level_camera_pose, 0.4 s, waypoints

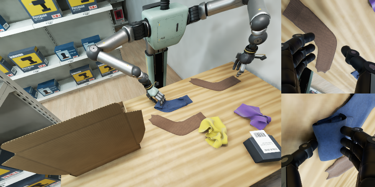R 45 776 586, 41 87 -26, 74 -49 -46, 42, tips 0 -29 144, 23 31 146, 0 31 146, -23 31 146. L 602 624 687, 0 100 0, -42 0 -91, 50, tips 0 35 145, 23 -33 147, 0 -33 146, -23 -33 147. Base. Camera 805, -9 74 66, 99 12 0
R511694396541587474574451454042t500500500i500500500m500500500r500500500 L651656422500600500458500409050t500500500i500500500m500500500r500500500 B500500500

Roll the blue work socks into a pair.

R512695396551581469568441457025t500510498i500491500m500491500r500491500
